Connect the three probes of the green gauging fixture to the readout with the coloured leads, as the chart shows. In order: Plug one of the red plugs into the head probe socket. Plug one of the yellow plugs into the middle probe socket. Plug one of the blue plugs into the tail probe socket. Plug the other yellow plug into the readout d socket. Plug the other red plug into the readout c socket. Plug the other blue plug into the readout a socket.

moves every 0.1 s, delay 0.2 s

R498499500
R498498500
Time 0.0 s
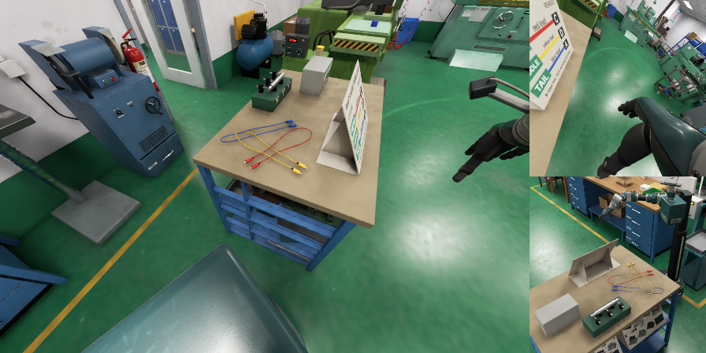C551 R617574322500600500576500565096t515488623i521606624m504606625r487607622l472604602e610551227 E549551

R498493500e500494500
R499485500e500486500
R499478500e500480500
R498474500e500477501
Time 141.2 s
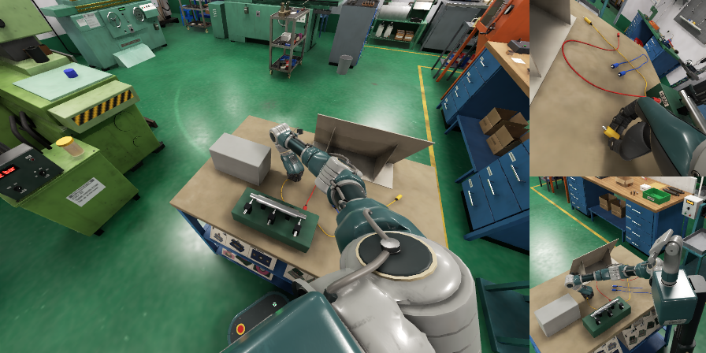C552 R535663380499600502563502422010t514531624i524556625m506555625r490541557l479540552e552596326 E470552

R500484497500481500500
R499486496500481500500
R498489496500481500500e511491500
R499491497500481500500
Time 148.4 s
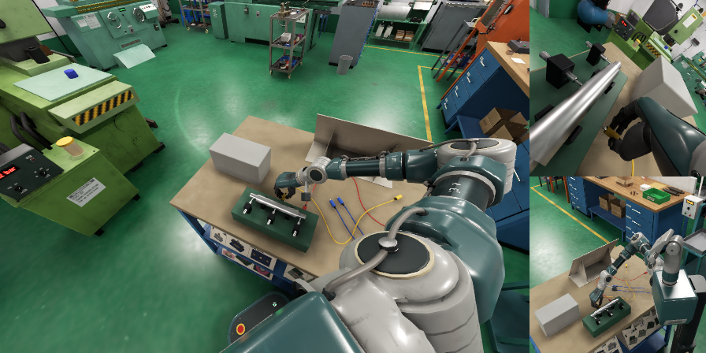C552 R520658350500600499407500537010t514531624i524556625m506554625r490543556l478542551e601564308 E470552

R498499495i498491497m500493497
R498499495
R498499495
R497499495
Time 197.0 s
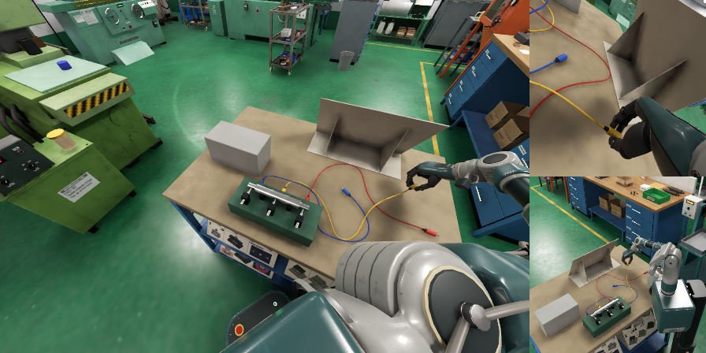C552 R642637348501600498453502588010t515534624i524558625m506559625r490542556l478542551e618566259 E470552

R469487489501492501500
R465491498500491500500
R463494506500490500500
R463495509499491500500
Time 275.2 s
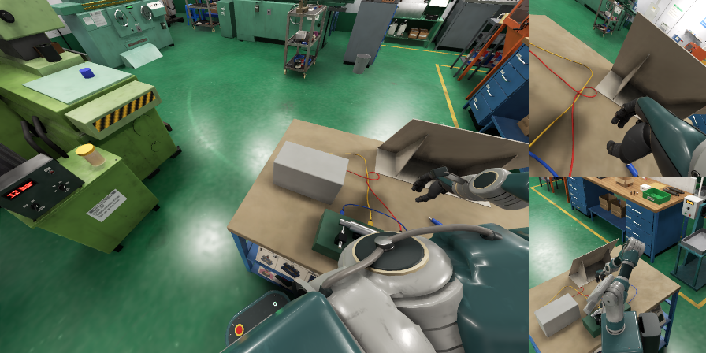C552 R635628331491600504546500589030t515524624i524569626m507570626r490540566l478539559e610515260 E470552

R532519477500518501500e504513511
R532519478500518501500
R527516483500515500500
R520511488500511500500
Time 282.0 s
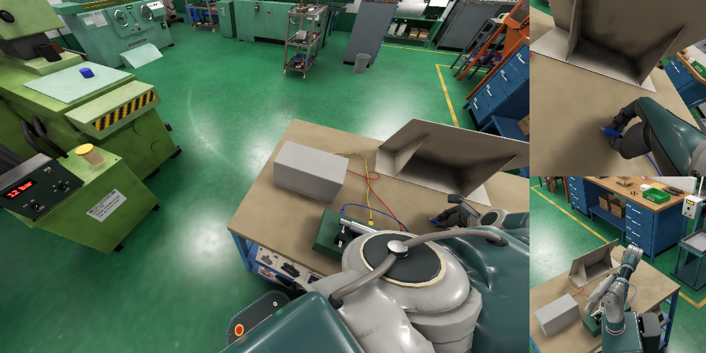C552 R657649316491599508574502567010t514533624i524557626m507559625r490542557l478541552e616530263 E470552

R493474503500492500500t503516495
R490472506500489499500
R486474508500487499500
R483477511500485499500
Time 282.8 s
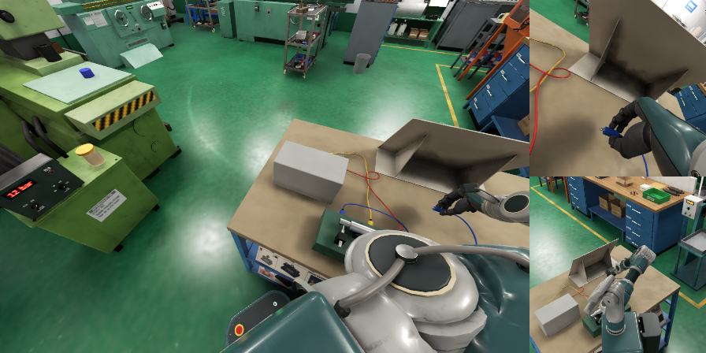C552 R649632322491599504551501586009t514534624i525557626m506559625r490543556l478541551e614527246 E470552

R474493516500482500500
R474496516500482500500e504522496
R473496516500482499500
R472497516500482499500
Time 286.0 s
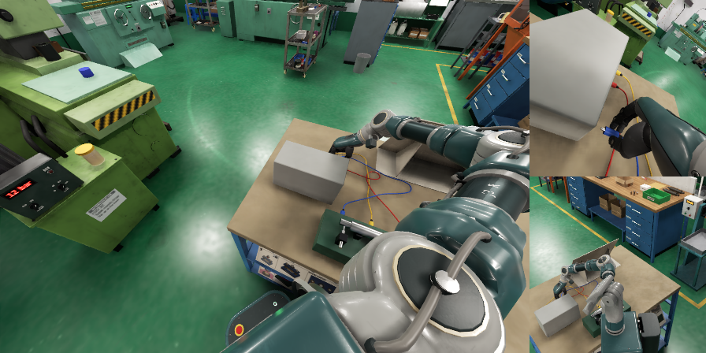C552 R578639381503599486416510554009t514534624i524557626m506559625r490543556l478541551e606555301 E470552

hold
hold
hold
hold
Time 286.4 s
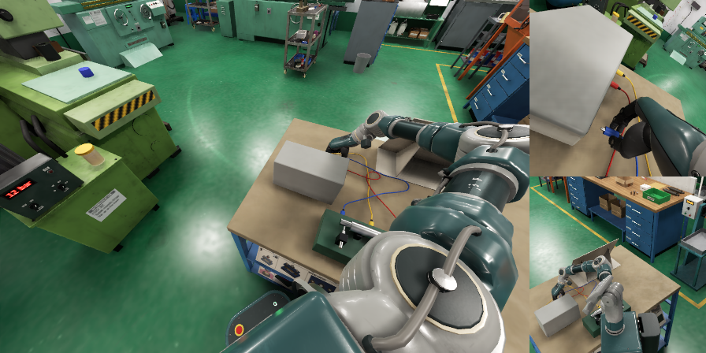C552 R576641382503599485414510550009t514534624i524557626m506559625r490543556l478541551e602555306 E470552

hold
R500498497
R500498496
hold
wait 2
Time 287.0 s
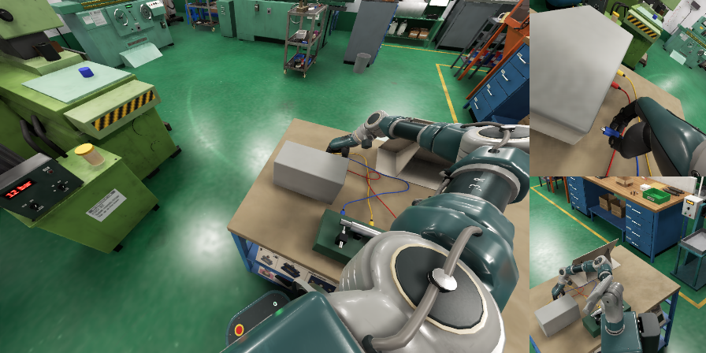C552 R576641382503599485414510551009t514534624i524557626m506559625r490543556l478541551e603555306 E470552

R499499498
R498498496t501516495
R498498495
R497498494
R497498493
R497498493
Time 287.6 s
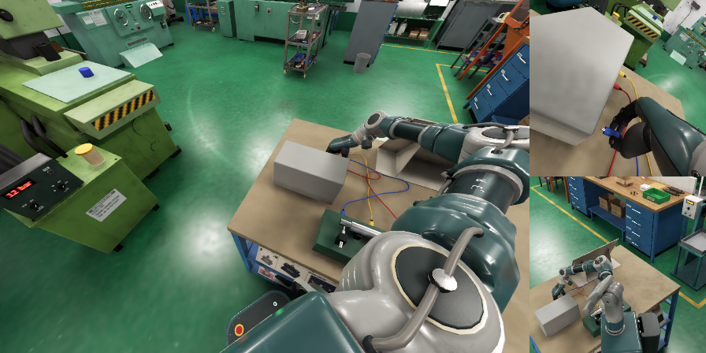C552 R576641381503599485414510551009t514534624i524556625m506559625r490543556l478541551e603555305 E470552

R497498494499500500500
R497498494
R497498495
R498498496
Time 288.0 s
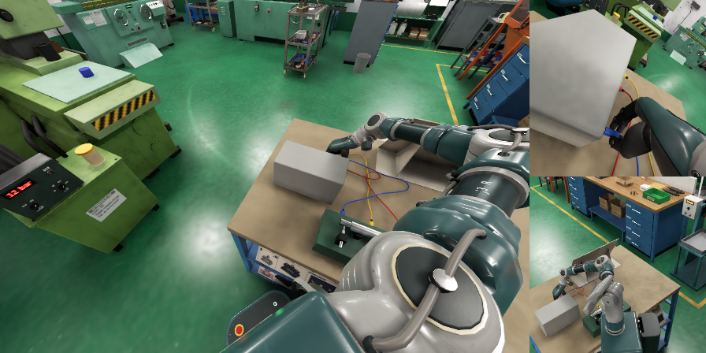C552 R575640379503599485414511551009t514534624i524556625m506559625r490543556l478541551e604555303 E470552

R499498497
hold
hold
hold
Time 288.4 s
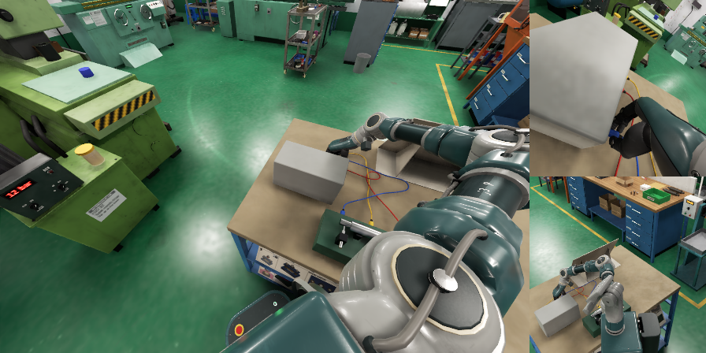C552 R574640378503599484414511551009t514534624i524556625m506559625r490543556l478541551e605555303 E470552

R499499497
R498499496501500500500
R498499495t503516494i499492497
R498499495
R498499495
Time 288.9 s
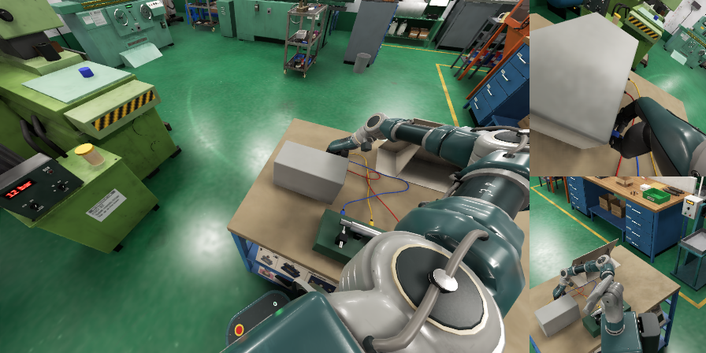C552 R574640377503599485414510551009t514534624i524556625m506559625r490543556l478541551e605555302 E470552

R498499495
R498499495
R498499495
R498499495
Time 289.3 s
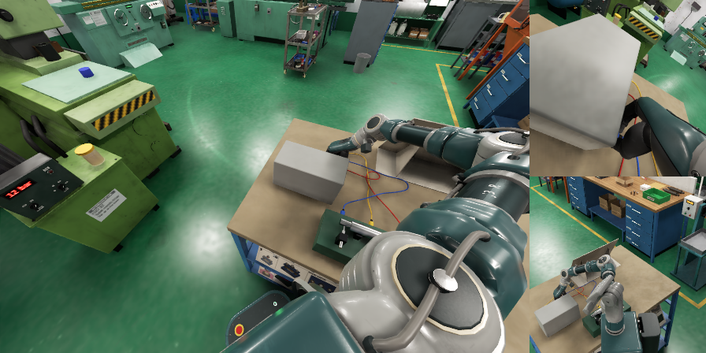C552 R573640376503599485414510550009t514534624i524556625m506559625r490543556l478541551e606555301 E470552

R499499495
R500499498
hold
hold
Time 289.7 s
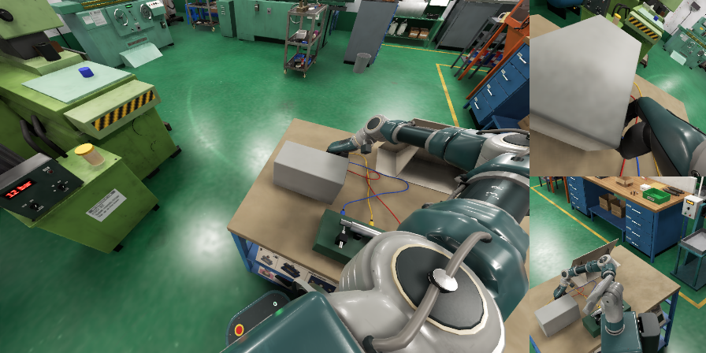C552 R573640375503599485414510551009t514534624i524557626m506559625r490543556l478541551e607554300 E470552

hold
hold
hold
hold
Rt503517495i497490497m500492497
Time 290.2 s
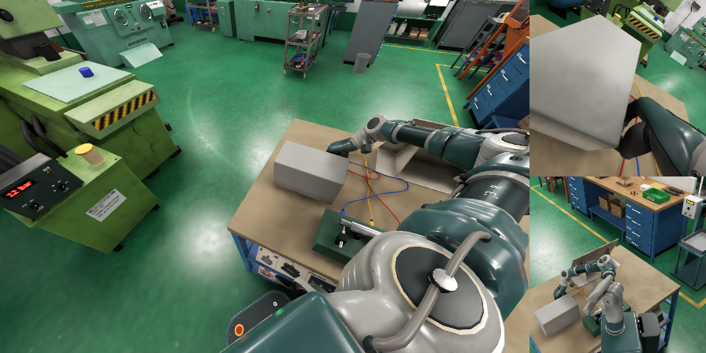C552 R573640375503599485414510551009t514534624i525557626m506559625r490543556l478541551e606554300 E470552

Rt503521492i497488495m500490495
R499499497t503522492i497487495
Rm499490495
R499498496
R498499496
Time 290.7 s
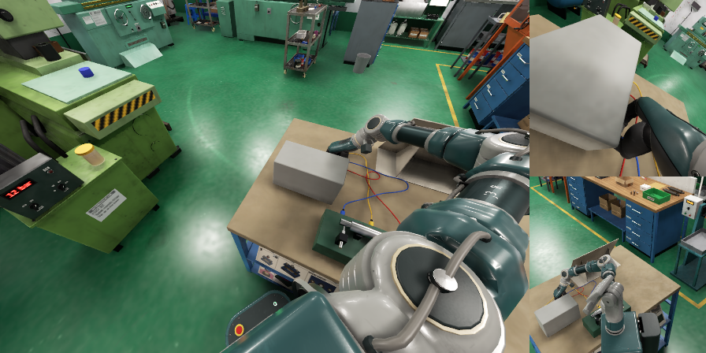C552 R573640375503599485414510551008t514534624i524556626m507558625r490543556l478541551e606554300 E470552

R498499496
R498499495
R498499495
hold
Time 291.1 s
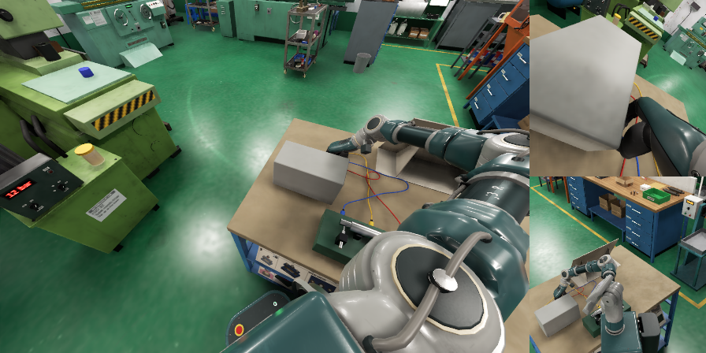C552 R573640375503599485414510551008t514534624i524556625m506558625r490543556l478541551e607554299 E470552

hold
Rt505524491i497487495m499489495
R498499495t506528488i497485494m499487494
R498499494t506529488
hold
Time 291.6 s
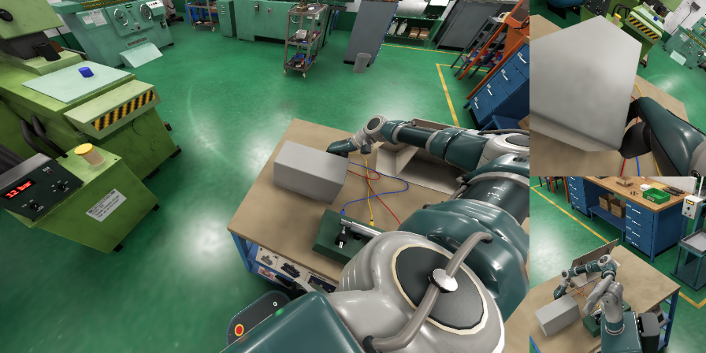C552 R572640375503599485415510551008t514534624i524556626m505558625r490543556l478541551e607554299 E470552

R497500494
R497500493
hold
R498499492
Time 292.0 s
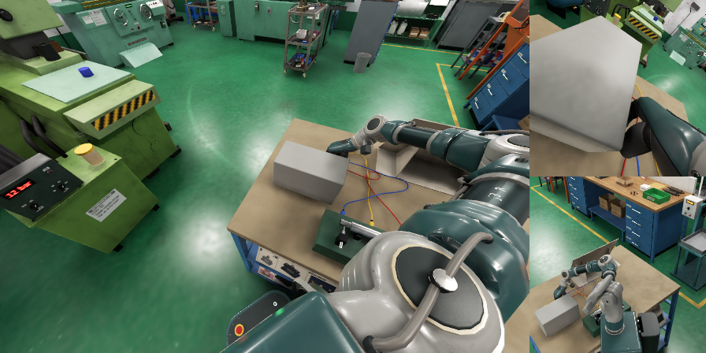C553 R572640374503599486415510551007t513535624i525556626m505559625r490543556l478541551e607554298 E470552

R497499492i495484493m500486493
R497500491
R497500491
hold
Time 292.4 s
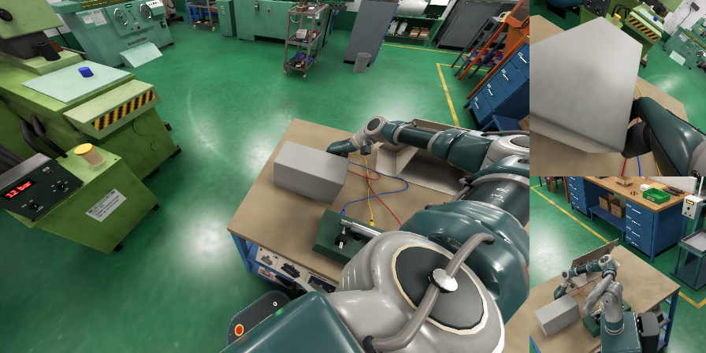C553 R572640373503599486415510551007t512535624i524556626m505559625r490543556l478541551e607554297 E470552

R497500493t509528488
hold
R497501493
R497501492
R497500491
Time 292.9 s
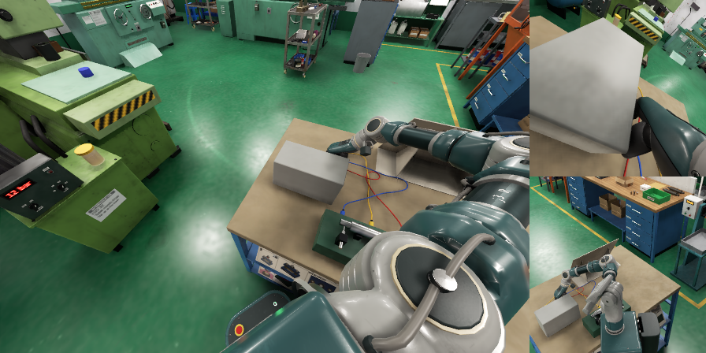C553 R571640373503599486415510551008t512535624i523556626m505559625r490543556l478541551e608554297 E470552

hold
R496500491499499500500
hold
hold
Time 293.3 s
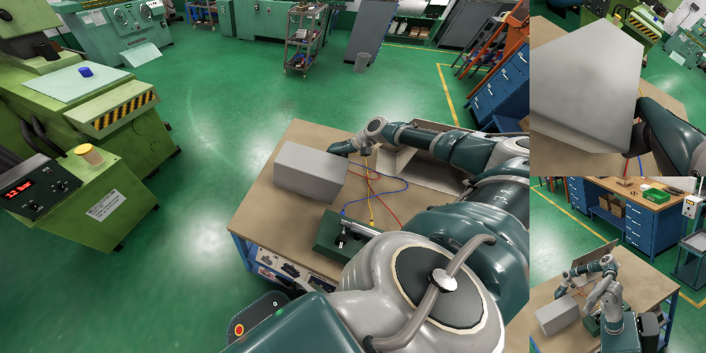C553 R571639372503599486415510551008t512535624i522556626m504559625r490543556l478541551e608554296 E470552

R497501493
R498501494t510526489i498486494m501488494
R498501496t509523491i499487495m501489495
R499501497t509522492m501490495
R499501498t508521492i498488495
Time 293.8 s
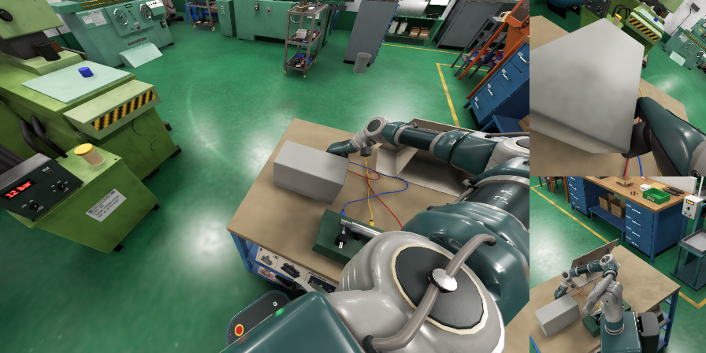C553 R571639372503599486414510551008t512535624i522556626m505558625r490543556l478541551e608554296 E470552

R500501499t507520492i497488495m499491495
R500501500m499491496
R501501501t507520493i498489496m499492496
R501501501
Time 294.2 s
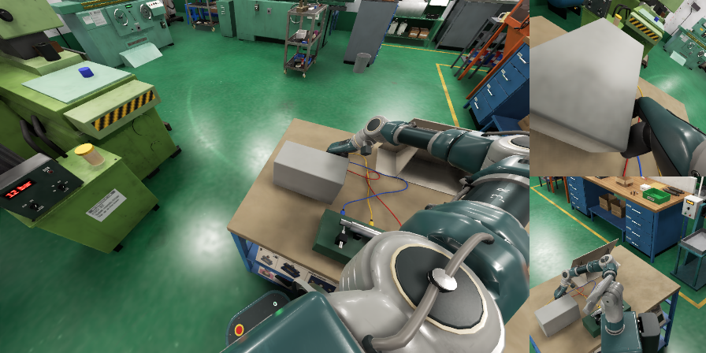C552 R572640373503599486414510550008t514534624i523556626m507558625r490543556l478541551e607554298 E470552

Rt506519493
hold
hold
hold
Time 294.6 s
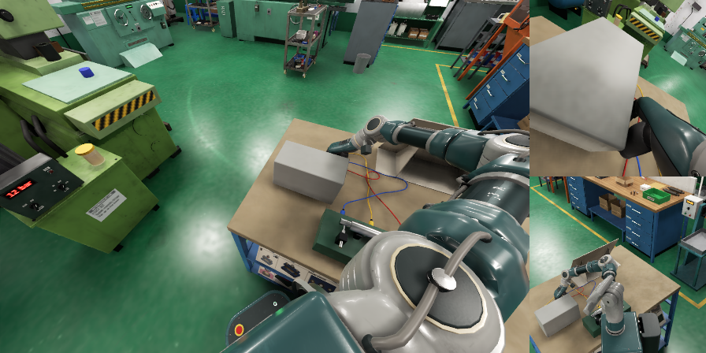C552 R572640374503599485414510550008t515534624i523556626m506558624r490543556l478541551e607554300 E470552

R499499499
hold
Rt504519493m500493497
hold
Rt502512496i499493497m500496498
Rt501502500i500499500m499499500
Rt500499500i500501500m499501500
Rt500499500i499502500m500502500
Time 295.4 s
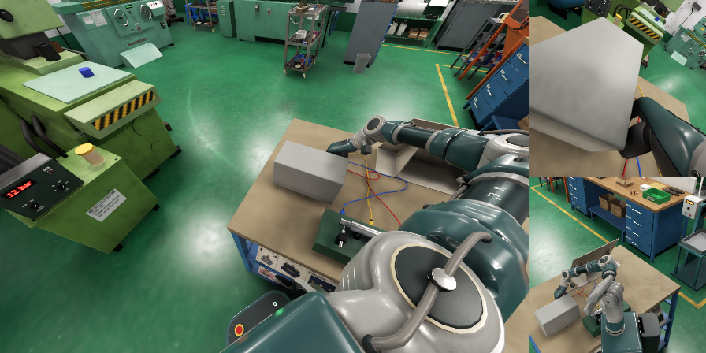C552 R572640374503599485414510550009t515533624i524556626m507558624r490543556l478541551e607554299 E470552

Rt500499500i499502500m500502500
Rt500498500i500503500m500503500
Rt500493499i500510499m500507500r500498502l500499502
Rt500490499i500511499m500509500r500499504l501497503
Rt500494500r500497504l501498505
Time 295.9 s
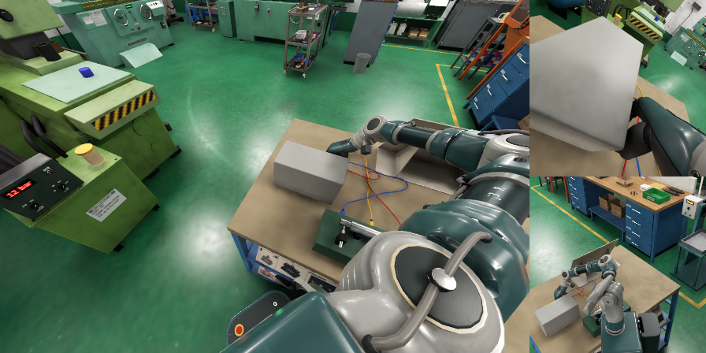C552 R572640374503599485414510550014t515531625i523559626m506560625r490543556l478541551e607554299 E470552

Rr500499505l500500504
R500499498l500500503
Rt500501500r500500504
R500498499m500501501l500500502
